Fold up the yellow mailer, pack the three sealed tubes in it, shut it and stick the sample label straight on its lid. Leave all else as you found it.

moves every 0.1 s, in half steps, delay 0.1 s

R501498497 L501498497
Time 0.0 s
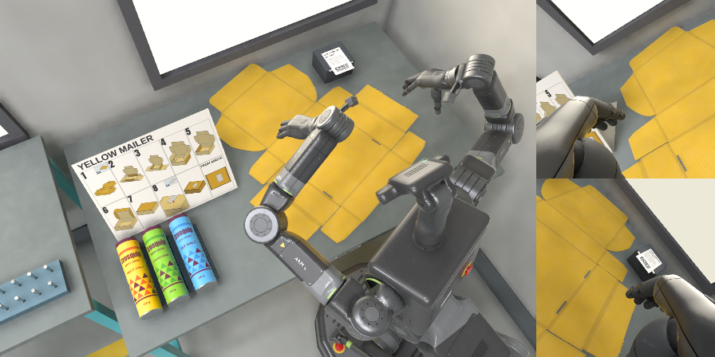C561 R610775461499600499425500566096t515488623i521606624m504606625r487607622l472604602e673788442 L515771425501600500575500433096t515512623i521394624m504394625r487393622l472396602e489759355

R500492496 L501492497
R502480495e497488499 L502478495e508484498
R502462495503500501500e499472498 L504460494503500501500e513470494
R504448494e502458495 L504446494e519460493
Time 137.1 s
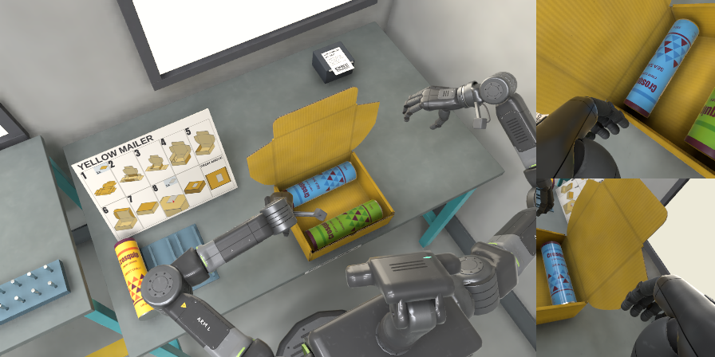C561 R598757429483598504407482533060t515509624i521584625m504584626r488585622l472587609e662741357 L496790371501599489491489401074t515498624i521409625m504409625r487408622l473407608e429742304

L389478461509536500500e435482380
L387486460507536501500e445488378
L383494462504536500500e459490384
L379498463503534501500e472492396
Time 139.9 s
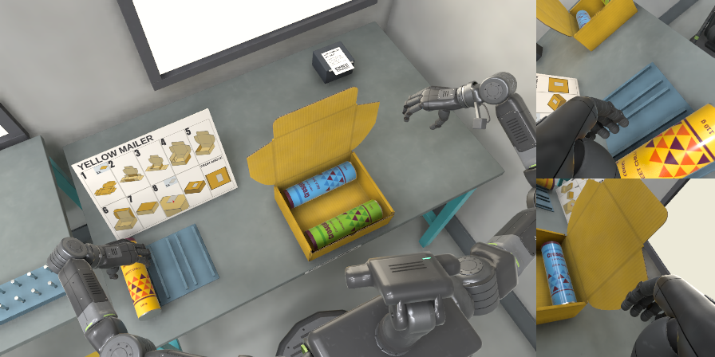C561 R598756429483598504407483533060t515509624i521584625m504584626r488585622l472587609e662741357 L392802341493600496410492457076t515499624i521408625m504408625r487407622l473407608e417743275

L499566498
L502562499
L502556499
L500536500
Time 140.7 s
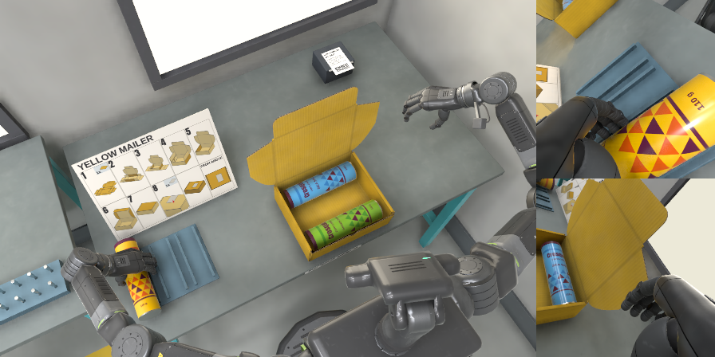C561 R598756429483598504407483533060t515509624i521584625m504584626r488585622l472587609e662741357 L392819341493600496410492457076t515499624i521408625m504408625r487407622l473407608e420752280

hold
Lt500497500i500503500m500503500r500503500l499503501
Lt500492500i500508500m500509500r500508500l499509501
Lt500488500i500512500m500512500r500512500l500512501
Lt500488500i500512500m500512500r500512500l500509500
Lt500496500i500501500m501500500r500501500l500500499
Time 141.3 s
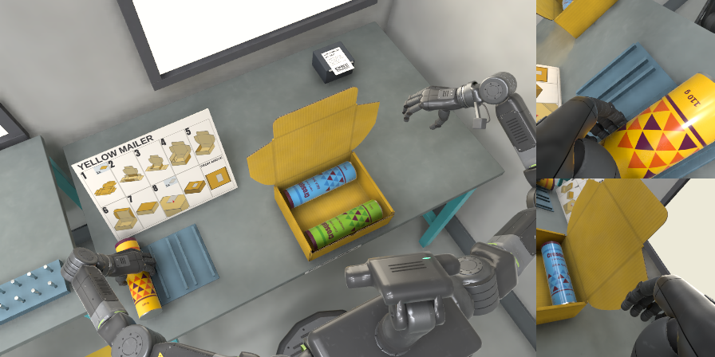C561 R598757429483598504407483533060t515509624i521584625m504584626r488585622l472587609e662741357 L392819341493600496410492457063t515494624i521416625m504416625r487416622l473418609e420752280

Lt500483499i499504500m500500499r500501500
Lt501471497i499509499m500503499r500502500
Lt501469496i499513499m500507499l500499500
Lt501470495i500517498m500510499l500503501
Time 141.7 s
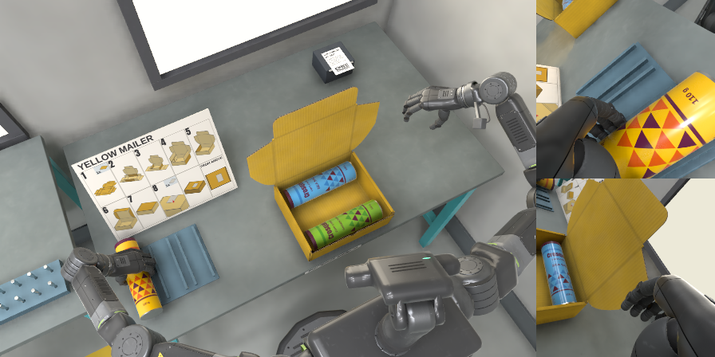C561 R598756429483598504407483533060t515509624i521584625m504584626r488585622l472587609e662741357 L392819341493600496410492457061t515491624i521415625m504415625r487415622l473417609e420752280

Lm501511499r501504499
L500490500
L500452500t501470495l500501500e490472487
L500408500r500504500
L508382498502498499500
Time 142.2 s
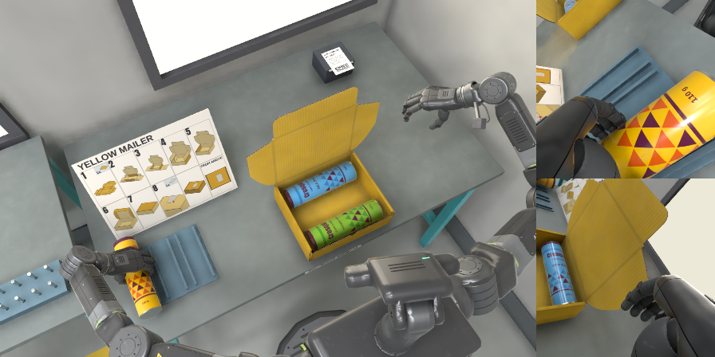C561 R598757429483598504407483533060t515509624i521584625m504584626r488585622l472587609e662741357 L391814341493600496410492457060t516491624i521416625m504416625r488415621l473418609e419750279

L520388500502494499500
L549410510500486500500
L579432523500478500500
L606460528499472498500e493484446
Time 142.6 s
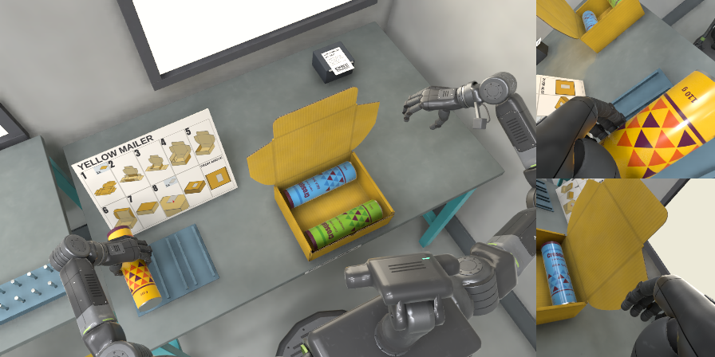C561 R598756429483598504407483533060t515509624i521584625m504584626r488585622l472587609e662741357 L398794343493600496413492452060t516491624i521416625m504416625r487415622l473418609e416742271

L612482527501470497500e496490453
L616494527501470497500e497492466
L615496530502468499500
L614496531502468499500
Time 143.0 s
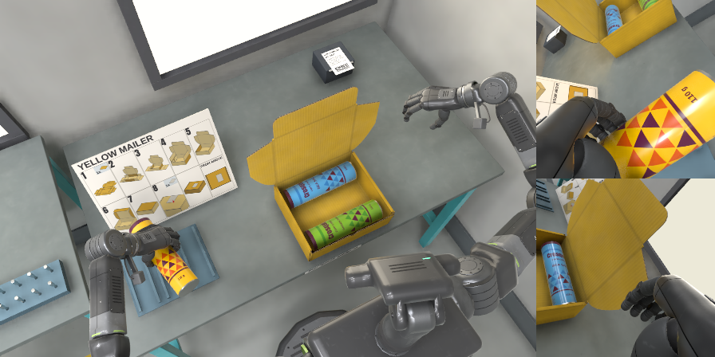C561 R598757429483598504407483533060t515509624i521584625m504584626r488585622l472587609e662741357 L422790350494600494426492433060t516491624i521416625m504416625r487415622l473418609e415739261

L612496532502468499500
L609496531501468497500
L609494531501468497500t499470495
L612494532504468498500
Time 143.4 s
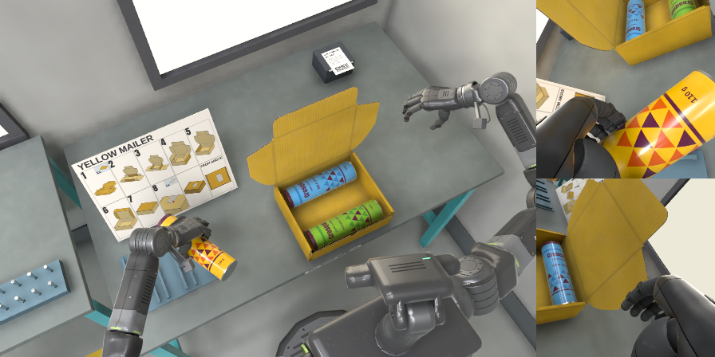C561 R598756429483598504407483533060t515509624i521584625m504584626r488585622l472587609e662741357 L444790356496600494442493419060t516491624i521416625m504416625r487415622l473418609e415740263

L615496530502470499500e504500547
L616496527502470499500e508500560
L612496527501468497500e511496570
L610496528501466497500e518504582
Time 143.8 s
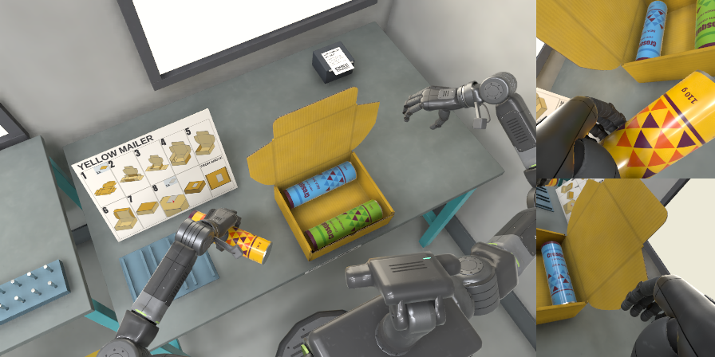C561 R598756429483598504407482533060t515509624i521584625m504584626r488585622l472587609e662741357 L464790361497600494458494410060t515491624i521416625m504416625r487415622l473418609e416740271

L607496532502466499500e526506594
L604496540502464499500
L597500543502462499500
L595500544502460499500
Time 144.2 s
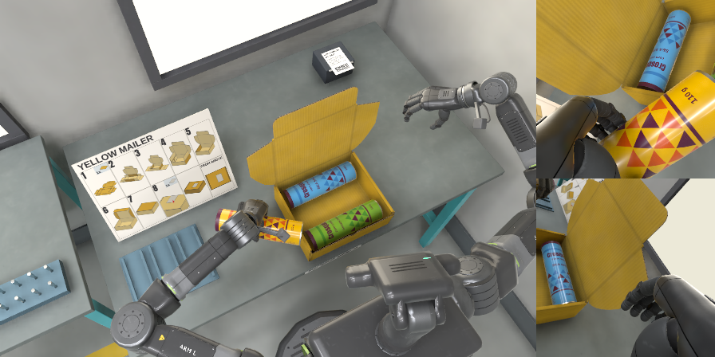C561 R598757429483598504407483533060t515509624i521584625m504584626r488585622l472587609e662741357 L485790369499600495481494402060t515491624i521416625m504416625r487415622l473418609e421741290

L595500542502458499500
L595500544502458499500
L595502544503458501500e595506606
L595500544503460501500e605502597
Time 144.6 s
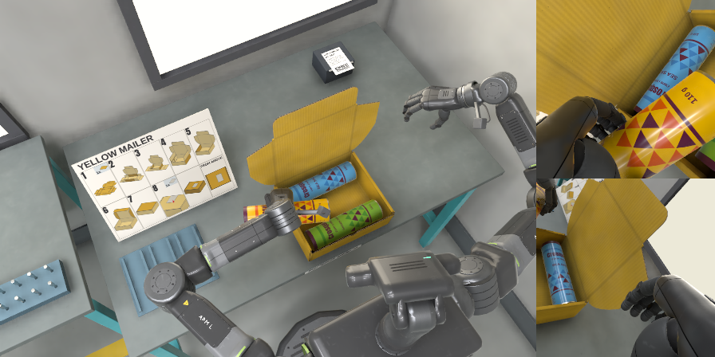C561 R598757429483598504407483533060t515509624i521584625m504584626r488585622l472587609e662741357 L504790378501600495509495401060t515491624i521416625m504416625r487415622l473418609e435744312

L595496544503460501500e611500587
L595496544502462499500e618502578
L594502545502466499500e621504565
L596512546500478500500e617506552
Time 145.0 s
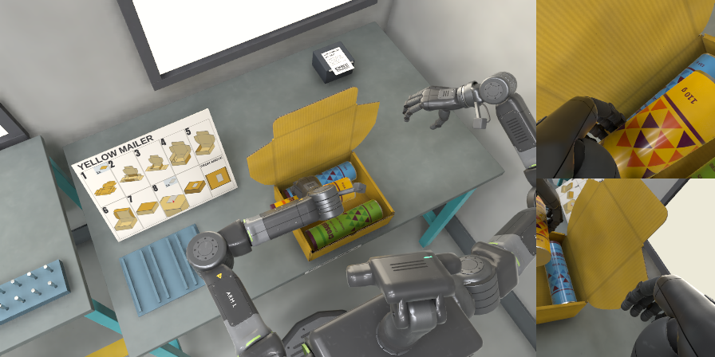C561 R598757429483598504407483533060t515509624i521584625m504584626r488585622l472587609e662741357 L525791388502600497538496408060t515491624i521416625m504416625r487415622l473418609e462745332

L592518541e608508538
L560514525e569506521
hold
L499498498
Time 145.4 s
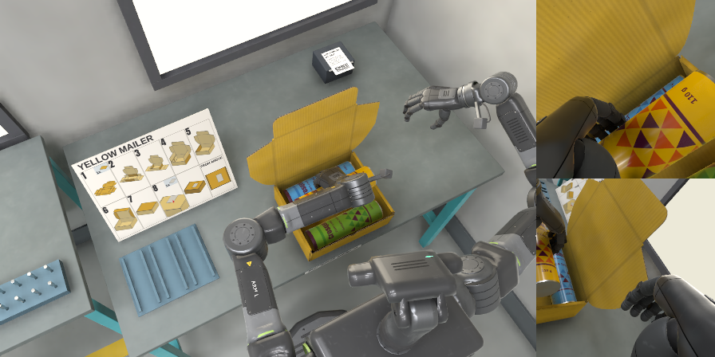C561 R599757429483598504407482533060t515509624i521584625m504584626r488585622l472587609e662741357 L538794394501600496542496409060t515491624i521416625m504416625r487415622l473418609e477746337

hold
Lm499509499r501504500l501501500
L500520500
L502560504
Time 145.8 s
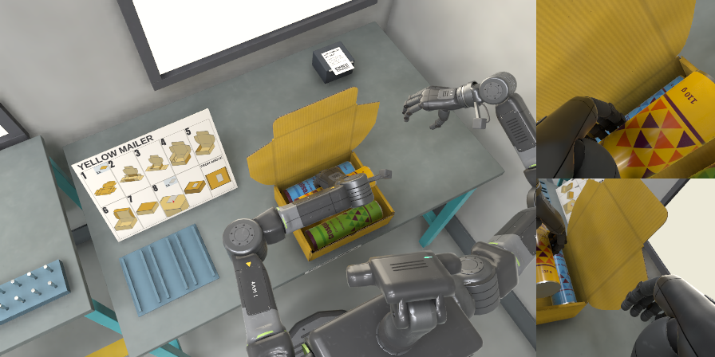C561 R598757429483598504407483533060t515509624i521584625m504584626r488585622l472587609e662741357 L538794394502600496542496409060t515491624i521416625m504416626r487415622l473418609e477746337

L501588502
L496588502
L497566495
L502536486e507538490
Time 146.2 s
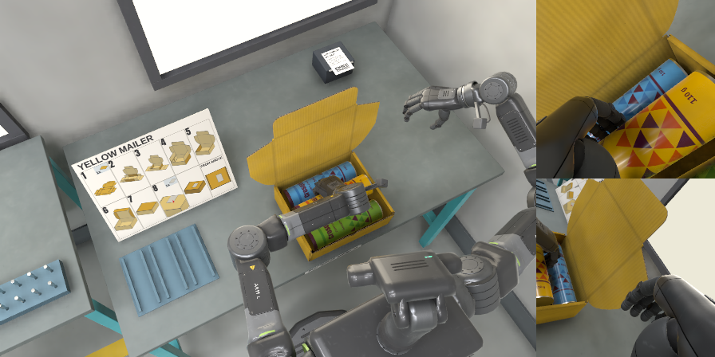C561 R598757429483598504407482533060t515509624i521584625m504584626r488585622l472587609e662741357 L538810395502600496541496409060t515491624i521416625m503416626r488415622l473418609e478754336

L504514489e507530492
L499506503e507516497
L494512511e506506499
L494526507e508512498
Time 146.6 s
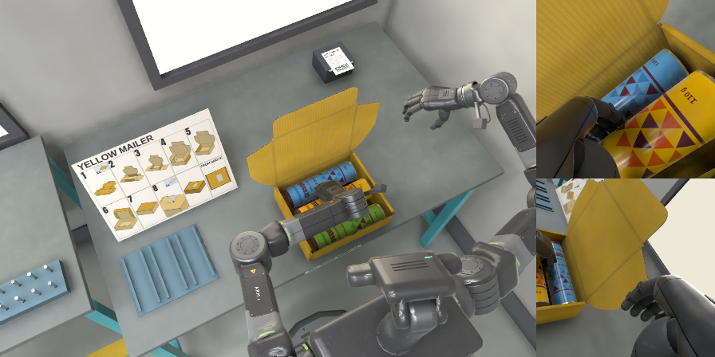C561 R598757429483598504407482533060t515509624i521584625m504584626r488585622l472587609e662741357 L538814395502600496541496409060t515491624i521416625m503416626r488415622l473418609e479760334

L496528502e507514497
L497516499e505508497
hold
hold
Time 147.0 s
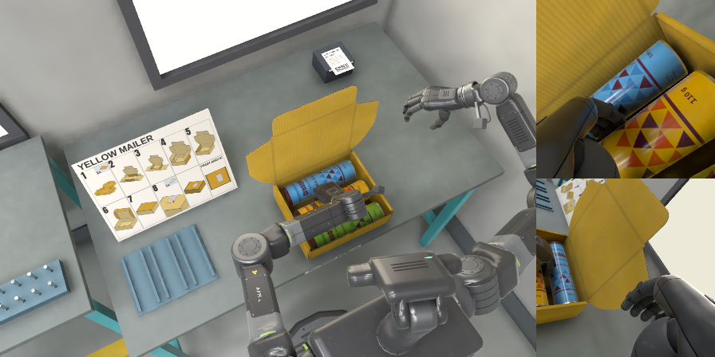C561 R598757429483598504407482533060t515509624i521584625m504584626r488585622l472587609e662741357 L538819396501600497541496409060t515491624i521416625m503416626r488415622l473418609e480761334

hold
Lt499484499i500508500m500505499r500502500l499500500
Lt500499500i500501500m500501500r500501500l500499500
Lt500501500i500499500m500499500r500499500
Lt500501500i500498500m500498500r500498500l501498500
Lt500501500i500497500m500497500r500497500l500497500
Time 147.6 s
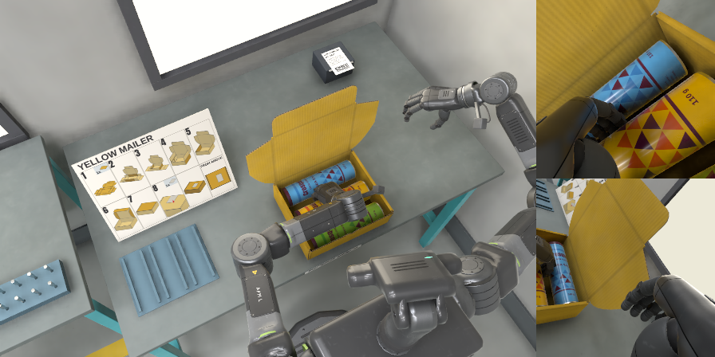C561 R598757429483598504407482533060t515509624i521584625m504584626r488585622l472587609e662741357 L538819396501600497541496409064t515494624i521415625m503416626r488415622l473417609e479761334

Lt500501500i500497500m500496500r500496500l500497500
Lt500503500i500497500m500493500l500494499
Lm501492499r500498500
Lm501492499l500496500
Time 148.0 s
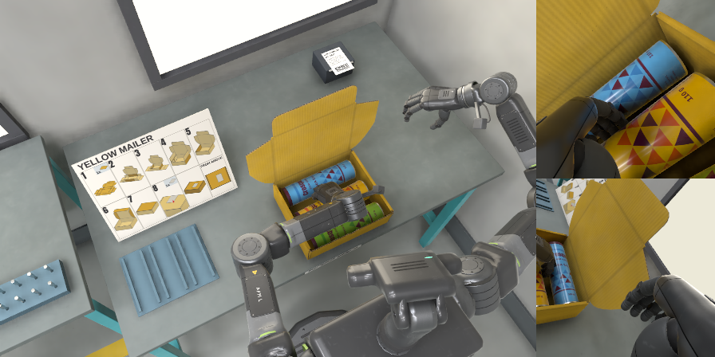C561 R598757429483598504407482533060t515509624i521584625m504584626r488585622l472587609e662741357 L538819396502600497542496409066t515494625i521411625m503415626r487411622l473411609e479761334

Lm501492499l499499500
Lt500505499m501491499
L499500498
L499476498t500506499m501491500l500499500
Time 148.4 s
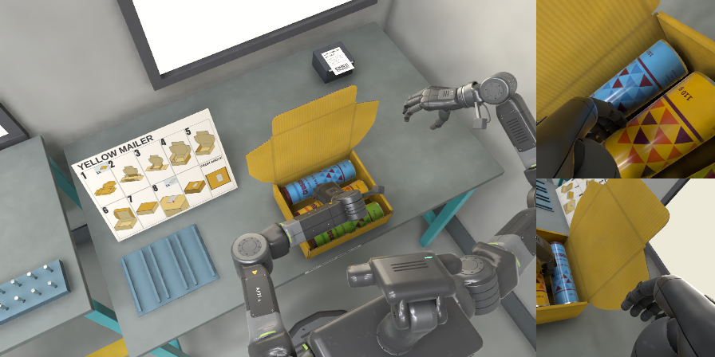C561 R598757429483598504407482533060t515509624i521584625m504584626r488585622l472587609e662741357 L538819396502600497542496409065t515493624i521411625m504413625r487411622l473410608e479761334

L499434498t500507500m500491500
L490398493502500499500t499508500
L478390481504500498500t500501500m499502500e468448508
L452406474506496495500t500497500m500506500e438448496
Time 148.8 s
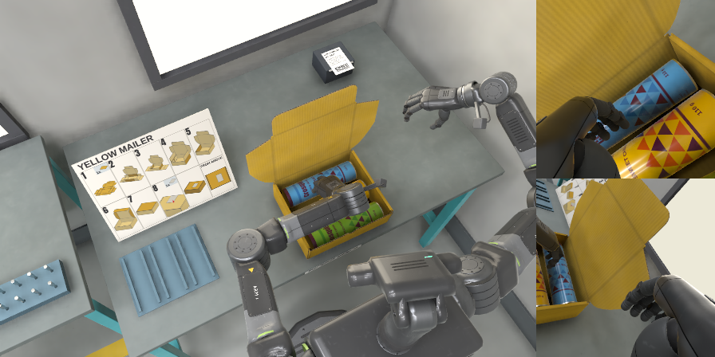C561 R598757429483598504407482533060t515509624i521584625m504584626r488585622l472587609e662741357 L537805395502600497542497409077t515500624i521411625m504404625r487411622l473408608e478757335

L420436471511492486500e404468474
L395458469517490479500e382494449
L385464467519488475500e375508430
L389464466518488476500e386508421
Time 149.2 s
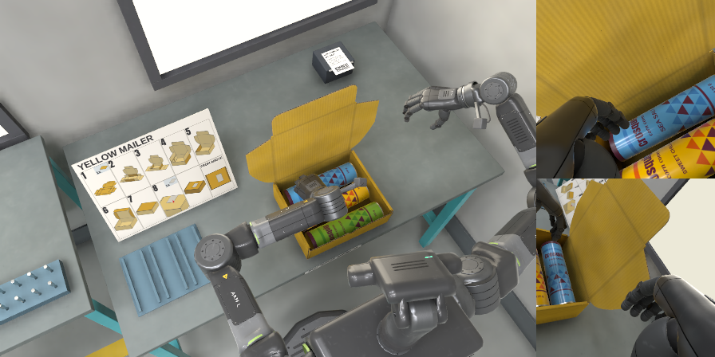C561 R598757429483598504407482533060t515509624i521584625m504584626r488585622l472587609e662741357 L518792389514599509547502412071t515496624i521411625m504410625r487411622l473408608e454751326

L393466464518488476500e395508412
L394466466518488476500e402508404
L393466464518486476500e409506395
L390466467519486478500e418502386
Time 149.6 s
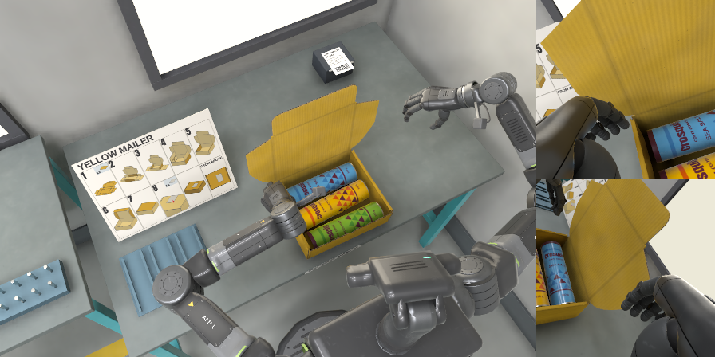C561 R598757429483598504407482533060t515509624i521584625m504584626r488585622l472587609e662741357 L500786384527594521554504416071t515496624i521411625m504410625r487411622l473408608e438752312

L392468467520488477500e428500379
L390472467520488477500e439496374
L394474466519488475500e450492373
L394470467519488475500
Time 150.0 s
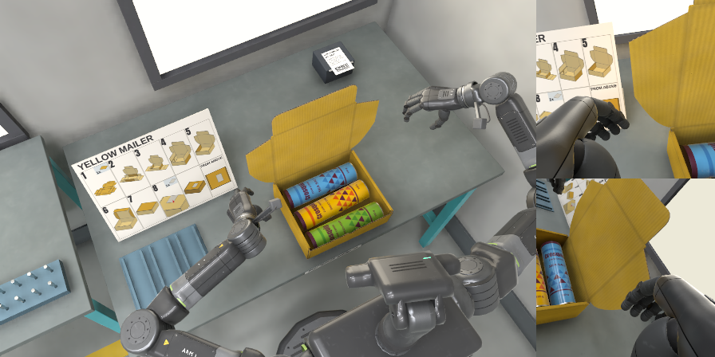C561 R598756429483598504407482533060t515509624i521584625m504584626r488585622l472587609e662741357 L477779378539584538563506423071t515496624i521411625m504410625r487411622l473408608e420752282

L394470466518488476500
L392466467519488478500
L389466466519486475500
L388466468519486475500
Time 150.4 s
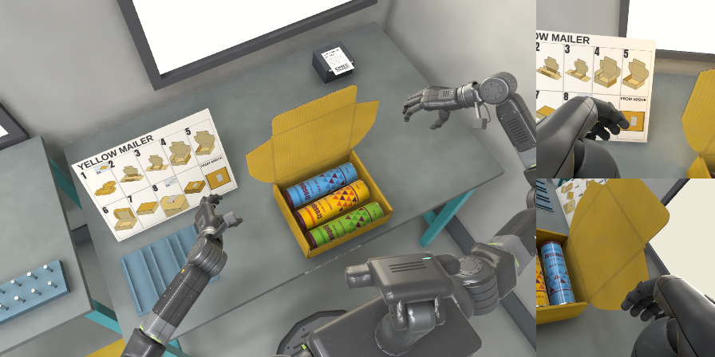C561 R598756429483598504407482533060t515509624i521584625m504584626r488585622l472587609e662741357 L456773372548571552570504429071t515496624i521411625m504410625r487411622l473408608e416748258

L389470470519488475500
L390470472520488477500
L392470471520488477500
L414472476516490482500
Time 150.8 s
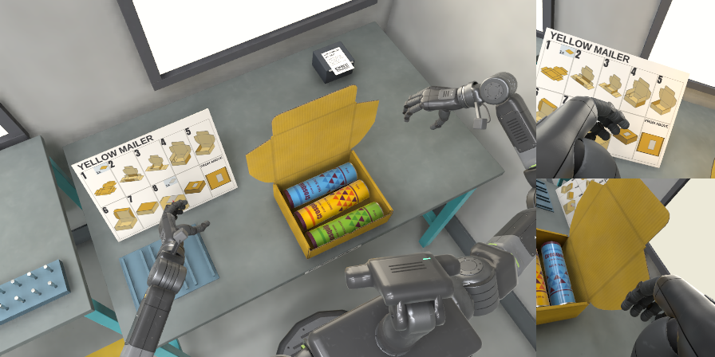C561 R598756429483598504407482533060t515509624i521584625m504584626r488585622l472587609e662741357 L437767367553557563576502435071t515496624i521411625m504410625r487411622l473408608e417743244

L452484487508494489500
hold
hold
hold
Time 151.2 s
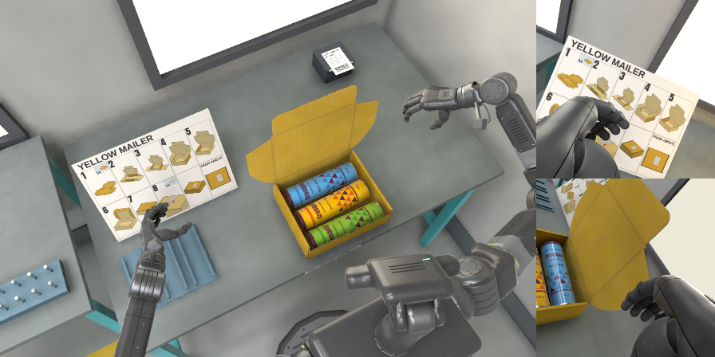C561 R598756429483598504407482533060t515509624i521584625m504584626r488585622l472587609e662741357 L429764365554550568578500437071t515496624i521411625m504410625r487411622l473408608e418739238

hold
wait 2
L502500499
hold
hold
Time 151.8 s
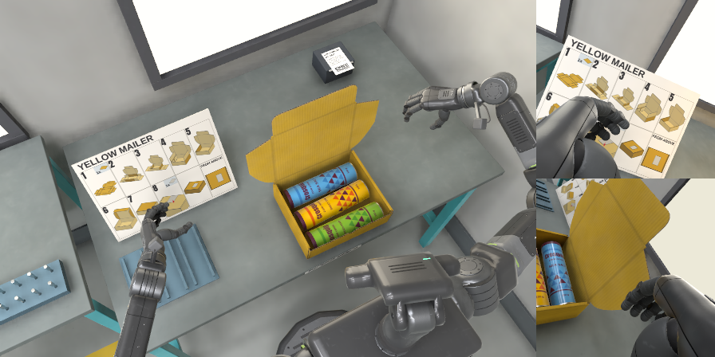C561 R598756429483598504407482533060t515509624i521584625m504584626r488585622l472587609e662741357 L429764365554550568578500437071t515496624i521411625m504410625r487411622l473408608e418739238

hold
B498497500
B491490499
B481479499
B472468498
